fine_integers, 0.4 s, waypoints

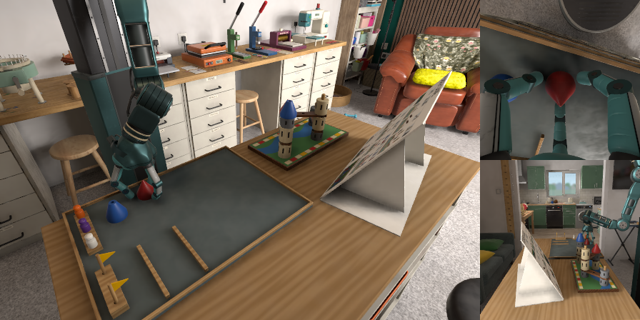R 319 -253 27, 0 0 -100, 51 86 0, 57, tips 0 -37 152, 32 19 152, -32 18 152. Base. Camera 829 -546 470, -47 68 -56, 83 56 -2
31882,-25262,2718,8276,30258,1,5741,0,-3718,15209,3206,1851,15246,-3188,1840,15219,0,0,0

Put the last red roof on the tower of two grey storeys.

31908,-25254,2227,8262,30236,-25,5078,0,-3318,15209,2784,1638,15217,-2788,1640,15219,4,0,0
